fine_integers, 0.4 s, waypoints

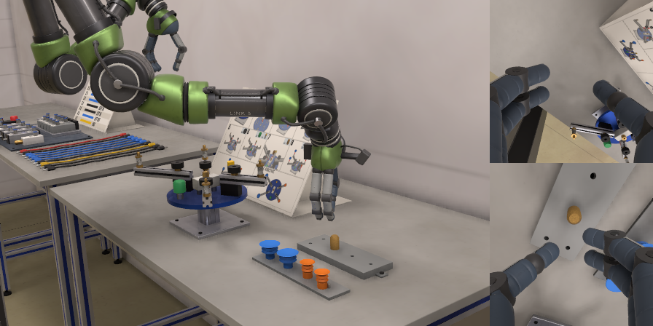R 593 -315 94, -1 1 -100, -67 -74 0, 22, tips 0 -20 145, 12 19 147, -12 19 147. L 430 346 346, 0 0 -100, 81 -58 0, 40, tips 0 29 146, 12 -28 147, -12 -28 147. Base. Camera 76 -1347 490, 31 92 -25, 94 -33 -5
59289,-31518,9445,-29272,11363,171,2216,0,-2021,14545,1151,1896,14679,-1152,1914,14677,42972,34619,34603,27916,14357,-45,4033,0,2930,14557,1151,-2809,14686,-1151,-2817,14663,0,0,0

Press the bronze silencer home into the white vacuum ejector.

60318,-32668,7947,-29036,12026,-10,2250,0,-2047,14552,1151,1911,14687,-1152,1928,14685,42921,34632,34607,27917,14357,-50,4077,0,2954,14561,1151,-2818,14680,-1152,-2850,14670,-9,-10,-2
